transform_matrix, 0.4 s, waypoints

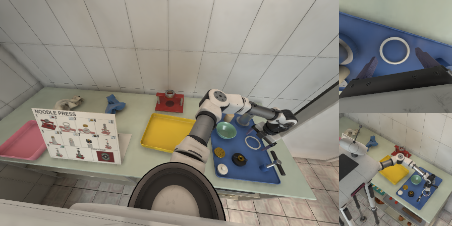R 609 -478 839, 0 0 -100, -88 -48 0, 104. Base. Camera 246 9 1473, 64 7 -77, 11 -99 0
matrix: 0.475 -0.880 -0.002 0.609 -0.880 -0.475 0.002 -0.478 -0.003 0.000 -1.000 0.839; gripper: 0.104
base: 0.000 0.000 0.000

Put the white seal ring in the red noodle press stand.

matrix: 0.476 -0.880 -0.001 0.611 -0.880 -0.476 0.002 -0.478 -0.003 0.000 -1.000 0.818
